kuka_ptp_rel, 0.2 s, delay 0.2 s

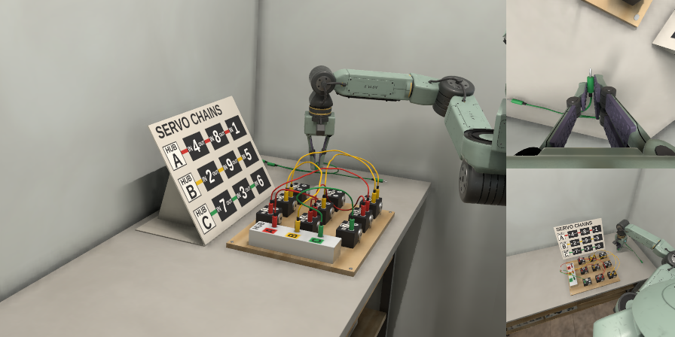R joints 73 110 -84 98 -76 94 -85, 702 -211 81, 3 -11 -99, 94 35 -1, 10. Torso joints 599. Base. Camera 175 1448 604, 38 -87 -30, -91 -41 3

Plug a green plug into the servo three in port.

PTP_REL {A1 -3.53, A2 0.56, A3 -2.65, A4 -0.68, A5 -1.61, A6 -0.20, A7 7.80}
GRIP(7.6)
